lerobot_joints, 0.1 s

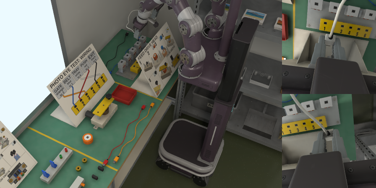R joints 4 3 35 96 1 30 -5, 475 -223 288, 26 0 -97, -1 -100 0, 17. L joints -25 15 23 96 -11 33 32, 473 23 289, 25 1 -97, -1 -100 -1, 17. Torso joints 809. Base. Camera -259 1420 1456, 30 -61 -73, -89 -46 1
{"right_j1.pos": 4.3, "right_j2.pos": 3.2, "right_j3.pos": 35.2, "right_j4.pos": 96.5, "right_j5.pos": 1.2, "right_j6.pos": 30.0, "right_j7.pos": -4.8, "right_grip.pos": 18, "left_j1.pos": -24.6, "left_j2.pos": 15.0, "left_j3.pos": 22.7, "left_j4.pos": 96.0, "left_j5.pos": -11.1, "left_j6.pos": 33.4, "left_j7.pos": 32.5, "left_grip.pos": 18, "t1.pos": 809.5, "forward.pos": 0.0, "left.pos": 0.0, "turn_left.pos": 0.0}

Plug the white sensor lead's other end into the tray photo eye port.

{"right_j1.pos": 5.0, "right_j2.pos": 4.4, "right_j3.pos": 35.0, "right_j4.pos": 95.4, "right_j5.pos": 1.8, "right_j6.pos": 30.2, "right_j7.pos": -5.9, "right_grip.pos": 0, "left_j1.pos": -24.9, "left_j2.pos": 16.3, "left_j3.pos": 22.4, "left_j4.pos": 94.7, "left_j5.pos": -11.1, "left_j6.pos": 34.0, "left_j7.pos": 32.7, "left_grip.pos": 0, "t1.pos": 809.5, "forward.pos": -31.1, "left.pos": 27.4, "turn_left.pos": 0.2}
